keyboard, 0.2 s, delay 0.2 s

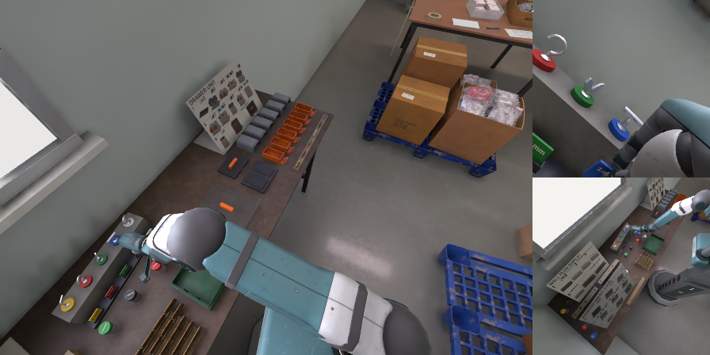R -458 821 282, -32 93 16, -86 -36 36, 0, tips 15 38 125, 17 51 126, 7 44 67. Base. Camera 910, 0 82 58, 100 0 0

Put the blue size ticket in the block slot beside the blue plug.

> f1
